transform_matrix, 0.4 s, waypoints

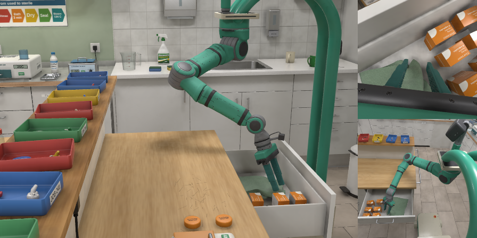R -27 562 738, -32 25 -91, 62 78 0, 52. Camera 502 2066 1507, -7 -95 -29, -100 8 -1
matrix: -0.713 0.624 -0.320 -0.027 0.570 0.781 0.253 0.562 0.408 -0.002 -0.913 0.738; gripper: 0.052

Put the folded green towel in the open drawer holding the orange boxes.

matrix: -0.913 0.258 -0.315 -0.044 0.244 0.966 0.085 0.498 0.326 0.000 -0.945 0.749; gripper: 0.055
